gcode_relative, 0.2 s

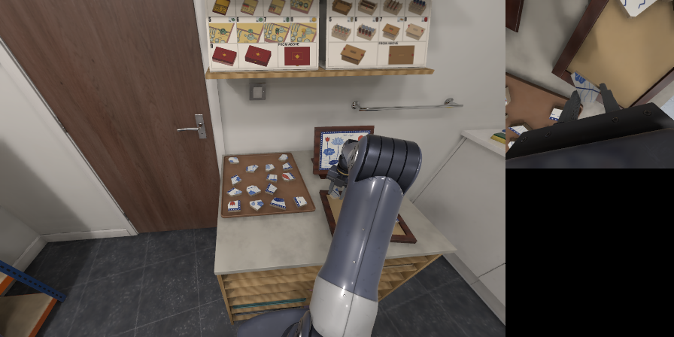R 538 -264 904, 0 0 -100, -72 -69 0, 39. Base. Camera 26 144 1492, 77 -7 -63, -10 -100 0

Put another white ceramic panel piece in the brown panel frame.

G91 G1 X-19.7 Y-34.8 Z-3.5 A0.3 B-0.1 C-8.0 S28.6
